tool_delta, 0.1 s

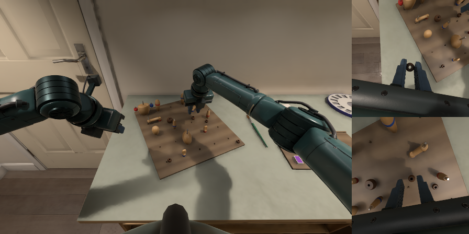R 80 439 544, -7 96 28, 97 0 23, 28. L -178 336 331, 13 86 49, 97 0 -26, 17. Base. Head 0 41. Camera 501, 0 66 75, 100 0 0

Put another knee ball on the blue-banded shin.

R498500518500500500500 L483495485500500500483
